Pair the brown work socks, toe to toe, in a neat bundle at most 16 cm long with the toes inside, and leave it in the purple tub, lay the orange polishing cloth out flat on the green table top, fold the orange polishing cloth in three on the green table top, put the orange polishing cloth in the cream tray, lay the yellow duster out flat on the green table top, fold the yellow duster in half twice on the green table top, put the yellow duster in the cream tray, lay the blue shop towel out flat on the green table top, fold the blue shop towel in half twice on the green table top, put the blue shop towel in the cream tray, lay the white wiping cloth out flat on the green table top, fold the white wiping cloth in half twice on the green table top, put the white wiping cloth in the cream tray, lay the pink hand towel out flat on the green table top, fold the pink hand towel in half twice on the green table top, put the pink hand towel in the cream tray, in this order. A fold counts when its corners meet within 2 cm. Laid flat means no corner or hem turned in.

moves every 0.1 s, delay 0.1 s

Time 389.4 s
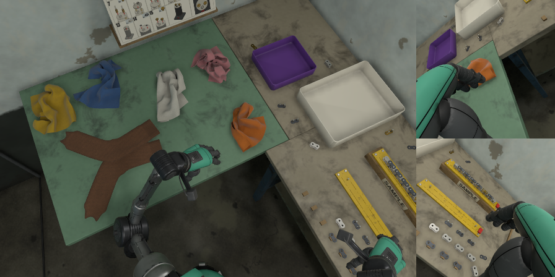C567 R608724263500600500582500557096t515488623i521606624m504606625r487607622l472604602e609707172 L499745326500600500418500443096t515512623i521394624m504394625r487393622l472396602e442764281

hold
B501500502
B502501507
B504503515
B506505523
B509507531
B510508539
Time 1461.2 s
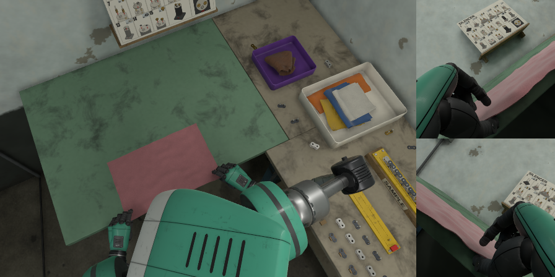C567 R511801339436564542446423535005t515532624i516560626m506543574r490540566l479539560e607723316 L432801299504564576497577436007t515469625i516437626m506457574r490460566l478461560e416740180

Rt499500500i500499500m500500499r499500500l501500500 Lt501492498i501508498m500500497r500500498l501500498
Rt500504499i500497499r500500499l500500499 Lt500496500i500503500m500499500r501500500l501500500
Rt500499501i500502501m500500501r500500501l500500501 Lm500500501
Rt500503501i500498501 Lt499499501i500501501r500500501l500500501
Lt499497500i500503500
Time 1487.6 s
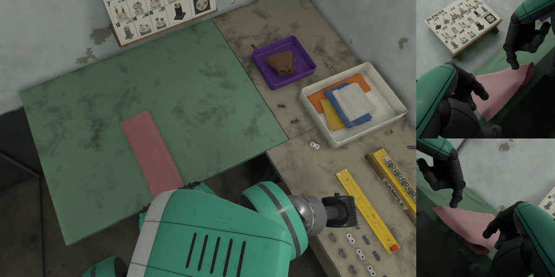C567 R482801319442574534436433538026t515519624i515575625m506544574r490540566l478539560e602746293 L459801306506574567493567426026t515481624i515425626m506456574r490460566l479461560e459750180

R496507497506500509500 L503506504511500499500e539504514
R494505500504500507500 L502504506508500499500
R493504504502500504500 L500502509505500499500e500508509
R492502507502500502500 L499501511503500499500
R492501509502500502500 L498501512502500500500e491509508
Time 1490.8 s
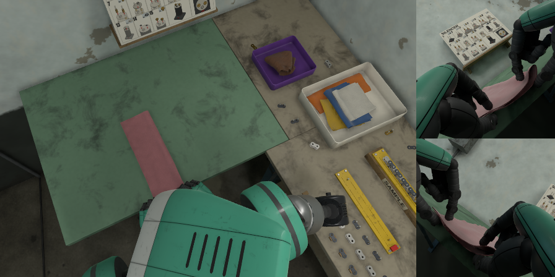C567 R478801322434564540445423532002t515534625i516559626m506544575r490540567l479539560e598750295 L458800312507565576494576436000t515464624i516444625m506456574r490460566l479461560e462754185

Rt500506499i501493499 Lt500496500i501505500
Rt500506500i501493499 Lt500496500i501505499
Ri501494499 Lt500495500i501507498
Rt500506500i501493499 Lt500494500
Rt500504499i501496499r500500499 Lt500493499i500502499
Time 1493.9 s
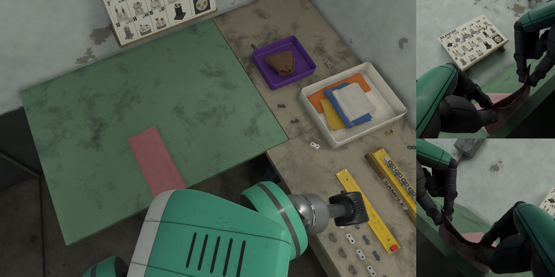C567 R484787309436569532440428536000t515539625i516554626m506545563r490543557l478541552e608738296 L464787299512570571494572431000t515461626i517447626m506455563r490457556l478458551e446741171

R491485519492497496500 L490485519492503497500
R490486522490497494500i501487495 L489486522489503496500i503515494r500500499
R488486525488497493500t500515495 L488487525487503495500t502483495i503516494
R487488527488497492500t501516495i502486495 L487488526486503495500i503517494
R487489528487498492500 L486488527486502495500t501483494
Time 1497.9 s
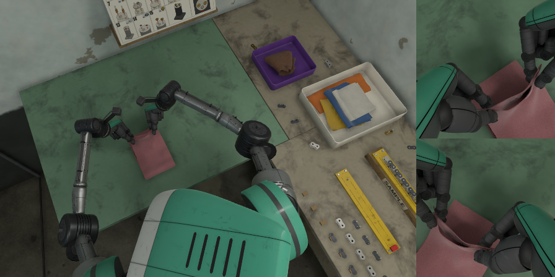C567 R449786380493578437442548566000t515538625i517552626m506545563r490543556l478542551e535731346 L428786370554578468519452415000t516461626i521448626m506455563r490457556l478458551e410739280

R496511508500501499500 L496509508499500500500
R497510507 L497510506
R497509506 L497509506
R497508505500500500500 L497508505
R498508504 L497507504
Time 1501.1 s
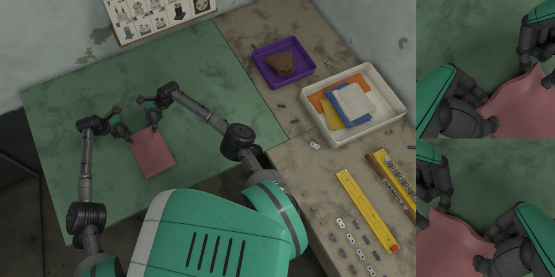C567 R446795386492578439442547567007t515531624i515562625m507544574r490540566l479539559e526731344 L425795375553579469519453414007t515469624i515437626m506457574r490460566l479461560e415736286

R495500511504500503500 L495500511504500501500
R495501511504500503500 L494500511504500501500
R495500511503500503500 L494501510505500501500
R495500510504500503500 L494500509505499501500
R497500507504500503500 L496501507505499501500
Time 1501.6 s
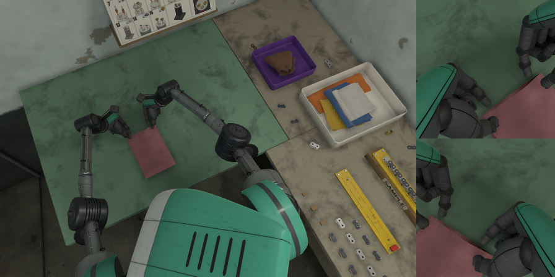C567 R443795392488582443439539569007t515531624i515562625m507544574r490540566l479539559e521729343 L422795381552582475520460411007t515469624i515437625m506457574r490460566l479461560e417733289

R498499504504500503500t500498500i500502500 L498499505505500501500t500502500i500498500
R500496503504500504500 L499496502505500502500
R501491502505500504500t500496500i500504500 L500491500507500502500t500503500i500498500
R502486499506500505500e529505507 L499486498507500502500t500503500i500497500
R501483498505501505500 L500483497507500501500
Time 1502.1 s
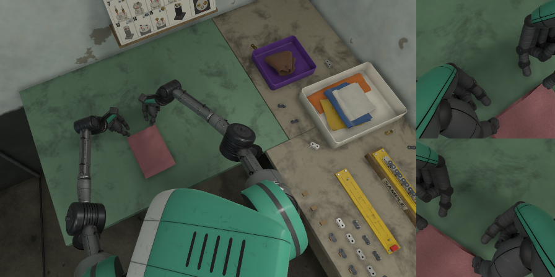C567 R443793393483585450437529572012t515528624i515566625m507544574r490540566l479539559e529731345 L421793382549586484521470407011t515472624i515435625m506456574r490460566l479461560e413737283

R501487498503501503500 L500487499
R501494499501500501500
L500499500
hold
hold
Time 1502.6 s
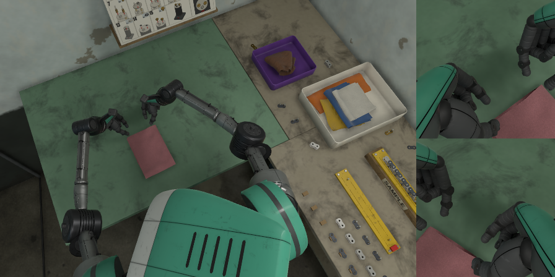C567 R443789393480586453437526573013t515527624i515567625m507544574r490540566l479539559e534731346 L421789382549586487522474406013t515473624i515434625m506456574r490460566l479461560e412739281

R509488499506497501500 L508497488499501503500t500501500i499498500e491506488
R518476498513494501500t500498500i500502500 L517494476498502507500t500502500
R524469496517492501500 L524494469498503509500t500503500i500497500
R523469493516492501500t500498500i500502500 L526494469498503508500i500498500
R521469492516492501500 L526497470497503508500t500503500i500497500
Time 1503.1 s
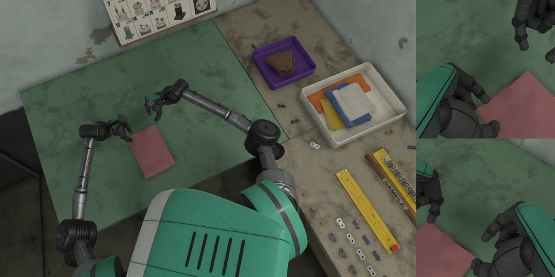C567 R451779392483594469430510570016t515525624i515568625m507544574r490540566l479539559e550730348 L429787371539591484522474406017t515475624i515431625m506456574r490460566l479461560e406744272

R519469491516492501500 L526499470497503508500
R518466488516492501500 L528500468499504509500t500503500i500497500
R519462485516494502500 L531501465502504509500
R519459481516495503500 L533503463504505509500t500504500i500497500
R519460480516495503500e534485494 L533504464505506510500t500502500
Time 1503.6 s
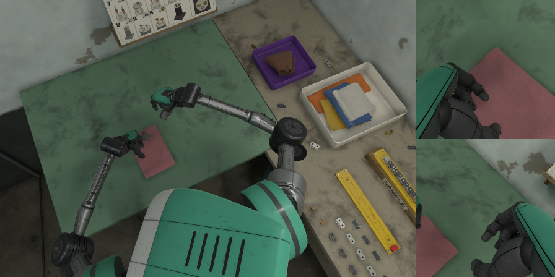C567 R461762387481598496422488562016t515525624i515569625m507544574r490540566l479539559e568726346 L443788355523596483520478404023t515479624i515427626m506457574r490460566l479461560e404749261

R515468483516494502500 L528505470505506510500t500504500i500497500
R510477488515495502500 L522506478504505509500e499504491
R505489494509497501500 L514508487502503505500
L507508494
R500499500500499500500 L503509497
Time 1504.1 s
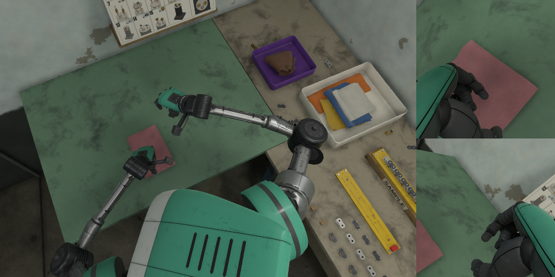C567 R465751383478597514419474553016t515525624i515569625m507544574r490540566l479539559e578722344 L452791345511599488516486402028t515483624i515424626m506457574r490460566l479461560e404752256

R500500500 L502509497
L501509498
R500500500 L501508498
L500507499
L500506500
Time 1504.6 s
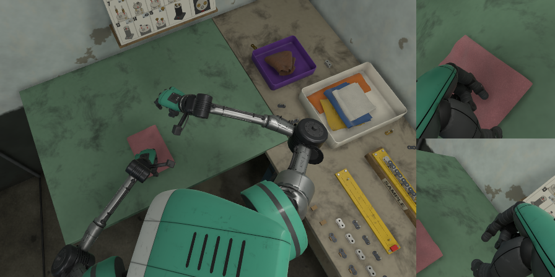C567 R465751383478597514419474552016t515525624i515569625m507544574r490540566l479539559e578722344 L453795344511599488515486402028t515483624i515424626m506457574r490460566l479461560e404753255

L500506500
L500505500
L500504500
L500503500
hold
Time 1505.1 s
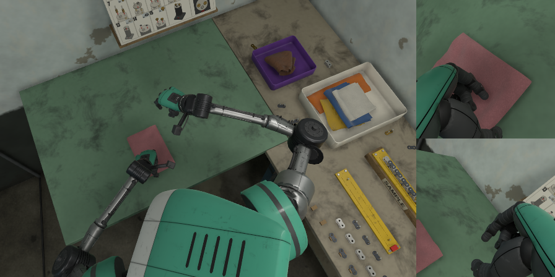C567 R465751383478597514419474552016t515525624i515569625m507544574r490540566l479539559e578722344 L453797345511599488515487402027t515483624i515425625m506457574r490460566l479461560e405754255

hold
Li500498500
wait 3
L501502496i499497500
L501502493
L501502489499501501500i500498501
L501503487499502501500
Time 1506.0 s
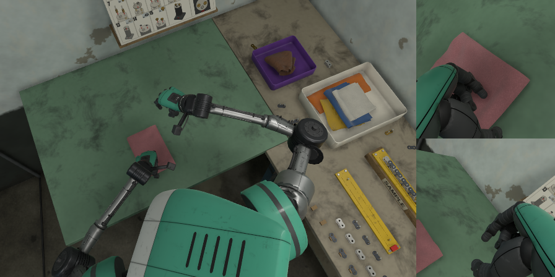C567 R465751383478597514419474552016t515525624i515569625m507544574r490540566l479539559e578722344 L453797343510599488515487402030t515483624i514421625m506457574r490460566l479461560e404754253

L502503485499502500500
L502503484499502500500i500504500
L501504482498503500500
L501504481i501505500
L501503479498502500500i501505500
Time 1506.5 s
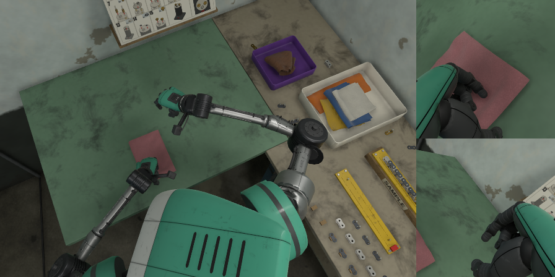C567 R465751383478597514419474552016t515525624i515569625m507544574r490540566l479539559e578722344 L454797335509599488511487401029t515483624i515421626m506457574r490460566l479461560e402754247

L502503478498502500500
L502503478498503500500i500504499
L502503478
L502503478499503500500
L502502478e492494486
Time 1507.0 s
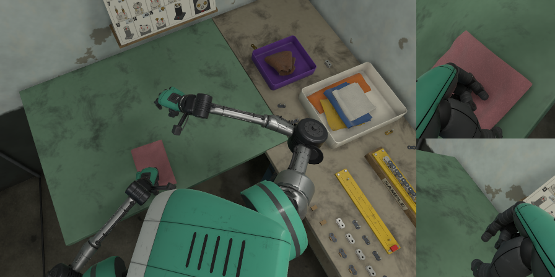C567 R465751383478597514419474552016t515525624i515569625m507544574r490540566l479539559e578722344 L455798325509599488507487401027t515483624i515426625m506457574r490460566l479461560e399753240

L502502479499502500500
L502502479499502499500i500500501
L502502481499503499500
L502502482498503500500i500500501
L501503483
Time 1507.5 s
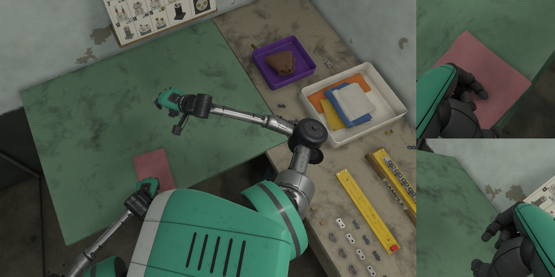C567 R465751383478597514419474552016t515525624i515569625m507544574r490540566l479539559e578722344 L456797316509599488503487401028t515483624i515424626m506457574r490460566l479461560e396750233

L501503484499502500500
L501503486499503500500i501501499
L501503489i501502499
L501503492498502500500
L500502494499502500500
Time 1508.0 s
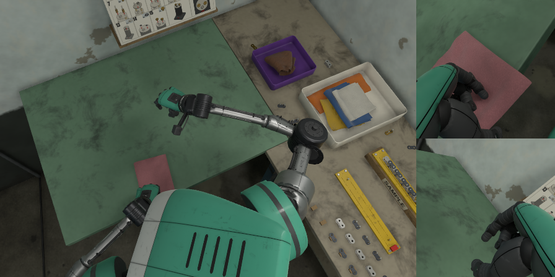C567 R465751383478597514419474552016t515525624i515569625m507544574r490540566l479539559e578722344 L456798311508599487500487401028t515483624i515424625m506457574r490460566l479461560e394748230

L500502496499502500500
hold
hold
L501496498503499500500i499500501
L502490497506498500500i499499501
L503487497509498500500
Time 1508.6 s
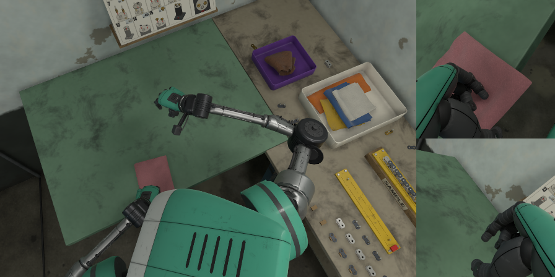C567 R465752383478597514419474552016t515525624i515569625m507544574r490540566l479539559e578722344 L456797310508599490499490401028t515483624i515424626m506457574r490460566l479461560e393747227

L503489497510498500500t500501500i500499500
L502495495513498500500
L501499494516498499500i500499499
L501501492517498499500
L502502492518499500500t500501500i500499500
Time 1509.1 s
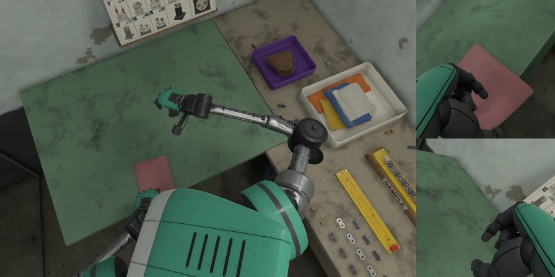C567 R465751383478597514419474552016t515525624i515569625m507544574r490540566l479539559e578722344 L457793309508599512503512401030t515484624i515422625m506457574r490460566l479461560e393745216

L502502491518499500500
L502503492518499500500t500502500i500499500
L501504493518499500500e505496479
L501505494517499500500i500499500
L501506496516500499500
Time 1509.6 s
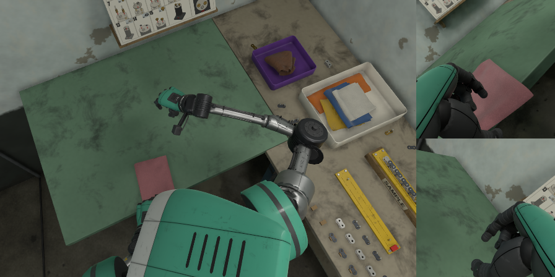C567 R465752383478597514419474552016t515525624i515569625m507544574r490540566l479539559e578722344 L458794306508591541504541409032t514486624i515421625m506457574r490460566l479461560e395742205

L501508498515500499500
L501511500514501499500
L502512500513501500500i500499500
L502512500513501500500
L503510501513500499500
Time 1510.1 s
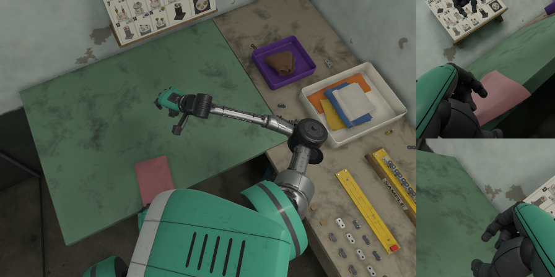C567 R465751383478597514419474552016t515525624i515569625m507544574r490540566l479539559e578722344 L459799306509578562504562421033t514486624i515420625m506457574r490460566l479461560e400745200

L501507506510499499500
L498504511507498500500
L496502515505497500500
L495502515504496501500i500501500
L496501512503495501500
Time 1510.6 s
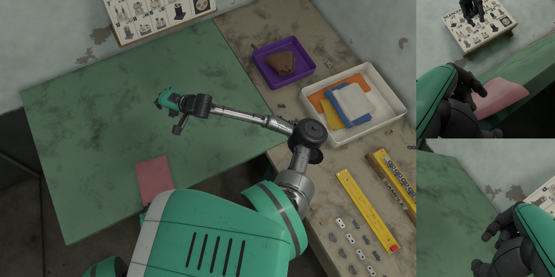C567 R465751383478597514419474552016t515525624i515569625m507544574r490540566l479539559e578722344 L458801311508568573506572431033t514486624i515420625m506457574r490460566l479461560e404750203

L498500508502494502500t501499500
L500498505502493502500
L501498503502493502500
L500499501
L500499501
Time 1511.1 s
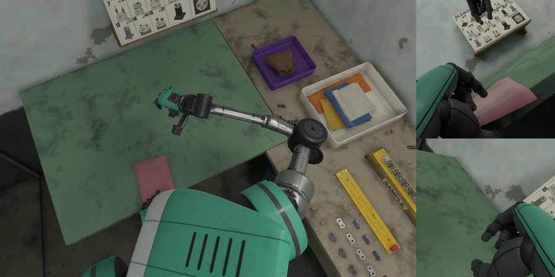C567 R465751383478597514419474552016t515525624i515569625m507544574r490540566l479539559e578722344 L457801314498565576511575435032t515485624i515420625m506457574r490460566l479461560e409754203

hold
hold
hold
L500498499t500499500i500502500
L500496499501499500500t500494500i501506500m500500499r500500499l500500499
L500495499t500495500i500505500m500500501r500500501l501500500
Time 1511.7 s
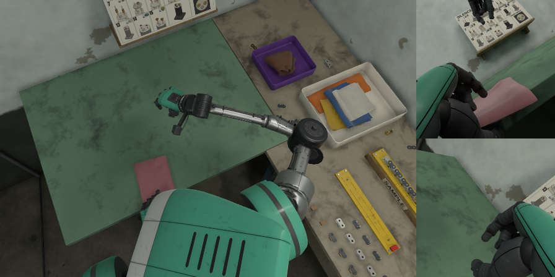C567 R465751383478597514419474552016t515525624i515569625m507544574r490540566l479539559e578722344 L457800314497565576511575435031t515485624i515422625m506457574r490460566l479461560e409754203

L500496498501500500500i500503500m500499500r501500500l501500500
L500497498t500493499i500507499m500500498r500500498l500500499
L501498497t500497500i500505500m500500501r499500500l499500500
L502500497501500500500t500497500i500504500m500500501r500500501
L502502496t500497500i500503500r500500501l500500501
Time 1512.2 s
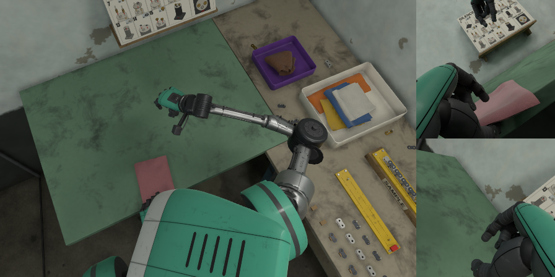C567 R465751383478597514419474552016t515525624i515569625m507544574r490540566l479539559e578722344 L457799313497564576511576436019t515477624i515430625m506457574r490460565l479461559e409754203

L501502496i500504500
L501502496t500496500i500504500
Li500504500
Lt500497500i500503500
Lt499500500i500501500
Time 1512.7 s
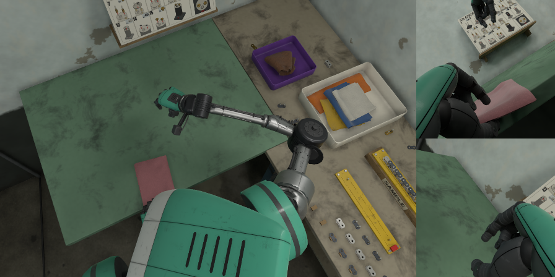C567 R465751383478597514419474552016t515525624i515569625m507544574r490540566l479539559e578722344 L458800312497564577511577437011t515472624i515436625m506456574r490460566l479461560e409754202

Lt500495499i500505499m500500499r500500499l500500499
Lt500497500i500504500m499500500r500500501l501500500
Lt500497500i500504500m500500501r500500501
Lt499498501i500503501m500500501
Lt500497500i501504500
Lt500496500i501505500
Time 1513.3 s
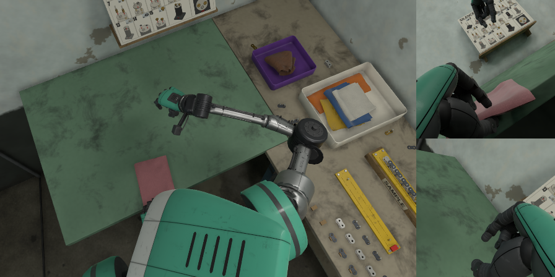C567 R465751383478597514419474552016t515525624i515569625m507544574r490540566l479539559e578722344 L458800312497564577511577437004t515468624i516441626m506456575r490460567l479461560e409754202

Lt500495500i500506500
Li500505500
Lt500496500i501506499
Lt500494500i501507498
Li501507498
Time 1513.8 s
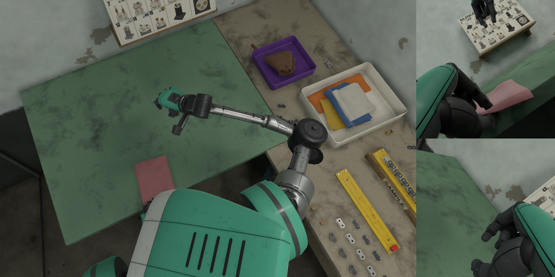C567 R465751383478597514419474552016t515525624i515569625m507544574r490540566l479539559e578722344 L458800312497564577511577437000t515464625i516446626m506456575r490460567l479461560e409754202

Lt500492499i500503499
Lt500493498i501507498m500500499r500500499
Lt501489496i502512496m500500497r500500497l500500498
L499500500t502486495i503517494l500500497
L499497501498500500500m500500497r500500497
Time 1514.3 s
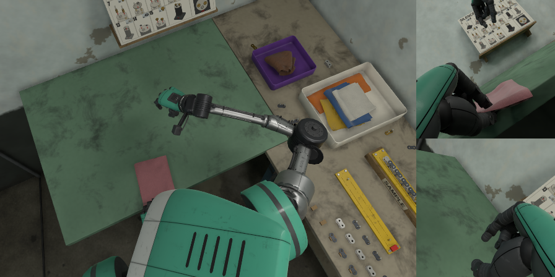C567 R465751383478597514419474552016t515525624i515569625m507544574r490540566l479539559e578722344 L458799312497564577511577437000t515461625i516445626m506456572r490460564l479461558e409754202

L499493502497501499500m500500497r500500497l500500497
L499489504497501499500m500500497r500500497
L499487505497501499500m500500497r500500497l501499498
L498486507497500499500t501489496i502512496m500500497r500500497l501499498
L497486508497500499500t501488496i502514495m500500497l500499498
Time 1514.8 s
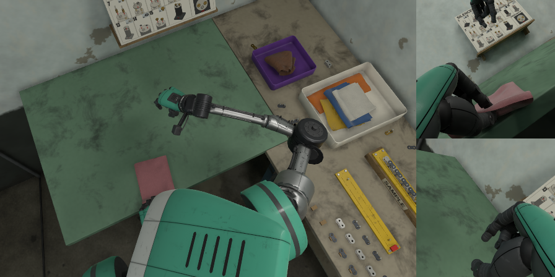C567 R465751383478597514419474552016t515525624i515569625m507544574r490540566l479539559e578722344 L457795314499568573512573433000t515461625i516446626m506456567r490460560l479460554e407752202

L497484510495500498500t501487496m500500497r500499498
L496483512493500498500m500500497r500499498l500499498
L495481514492501497500i502515495m500499498
L494480516492501498500m500499498r500499498l500499499
L494479517492500498500t502486495
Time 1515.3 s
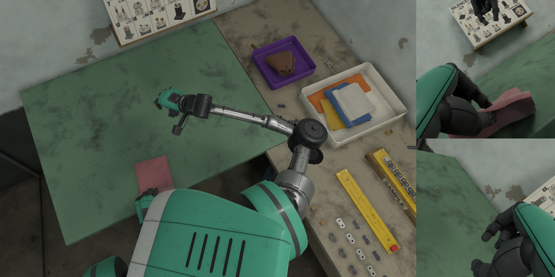C567 R465751383478597514419474552016t515525624i515569625m507544574r490540566l479539559e578722344 L455787320502576565514564425000t515462625i516447626m506455563r490459557l479459551e404751204

L495479518492500497500i503515495r499499499
L494479519492500496500r499498499e488499524
L493479521492500496500
L492479522491500496500t501484495
L493479522491500496500
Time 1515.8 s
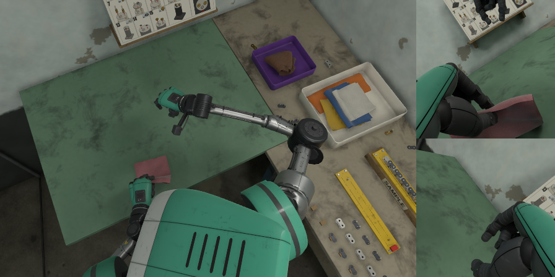C567 R465751383478597514419474552016t515525624i515569625m507544574r490540566l479539559e578722344 L452777329507584554518552417000t516463625i518447626m506455563r490457556l478458551e399751216

L493479522491499496500
L492479521492499496500
L491479521492500496500
L490478521492500496500
L490477521492499496500
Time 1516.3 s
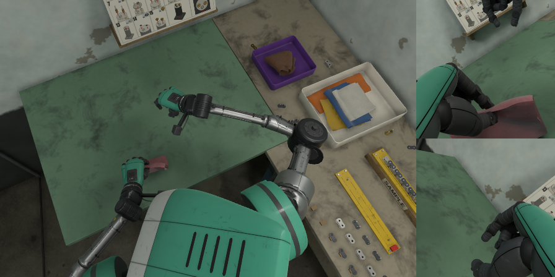C567 R465751383478597514419474552016t515525624i515569625m507544574r490540566l479539559e578722344 L448766340513590541521538410000t516462625i518447626m506455563r490457556l478458551e395750231

L490477520492499496500
L490477519493499496500e495490529
L490478519493499496500
L490478517494499497500
L489479515495500498500
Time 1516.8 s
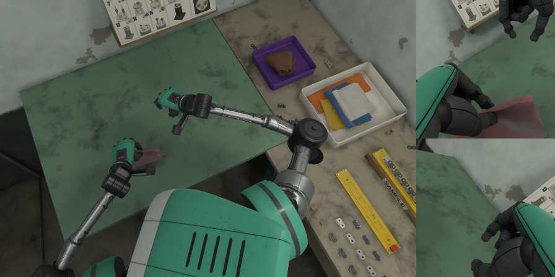C567 R465751383478597514419474552016t515525624i515569625m507544574r490540566l479539559e578722344 L443755349518594530525525407000t516462625i518447626m506455563r490457556l478458551e393746245

L486480513496500499500
L483481512497499499500
L481482510497499499500
L480482508497499499500
L479483508497499499500
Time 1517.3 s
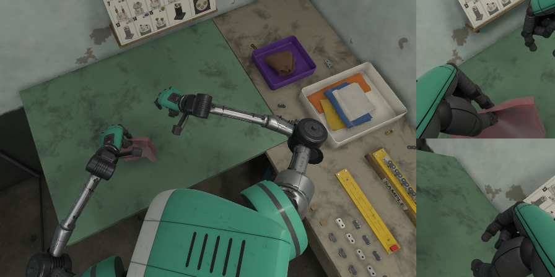C567 R465751383478597514419474552016t515525624i515569625m507544574r490540566l479539559e578722344 L434746354520595524526519405000t516462625i518447626m506455563r490457556l478458551e391741252

L478484508497499499500
L477485508497499500500
L476486508
L474487507
L472488506
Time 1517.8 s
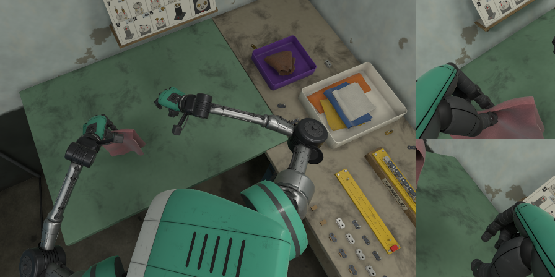C567 R465751383478597514419474552016t515525624i515569625m507544574r490540566l479539559e578722344 L423739358520596521528515405000t516462625i518447626m506455563r490457556l478458551e389736255

L470487504500499499500
L469489503499499499500
L467490503
L467491502
L478494501
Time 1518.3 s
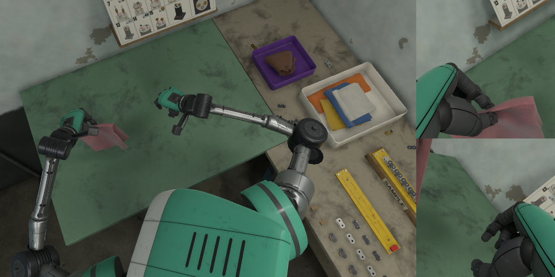C567 R465751383478597514419474552016t515525624i515569625m507544574r490540566l479539559e578722344 L407734360521596520528514405000t516462625i518447626m506455563r490457556l478458551e386732254

hold
hold
hold
hold
hold
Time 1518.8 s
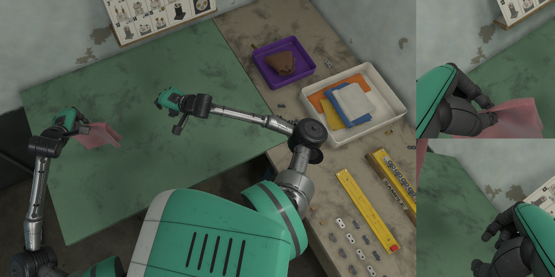C567 R465751383478597514419474552016t515525624i515569625m507544574r490540566l479539559e578722344 L405733360521596520529514405000t516462625i518447626m506455563r490457556l478458551e386731253

hold
hold
hold
hold
hold
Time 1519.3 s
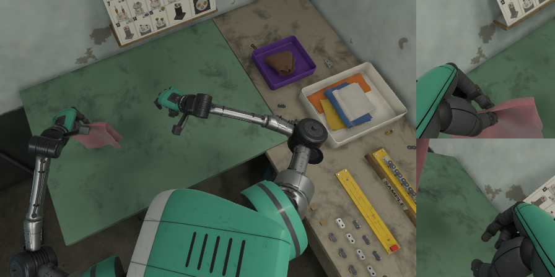C567 R465751383478597514419474552016t515525624i515569625m507544574r490540566l479539559e578722344 L405733360521596520529514405000t516462625i518447626m506455563r490457556l478458551e386731253

hold
hold
hold
hold
hold
